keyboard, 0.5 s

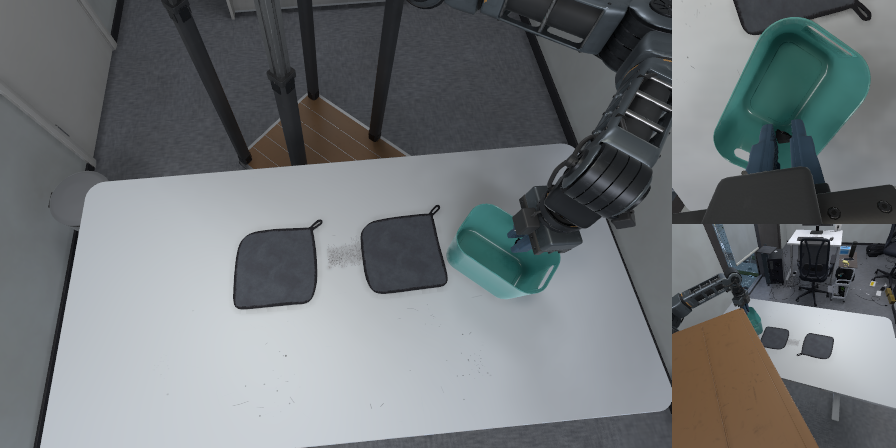R 320 617 210, 0 100 0, -6 0 100, 16. Camera 777, -1 93 37, 100 1 0

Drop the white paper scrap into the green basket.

> d1 f25 w1 x1
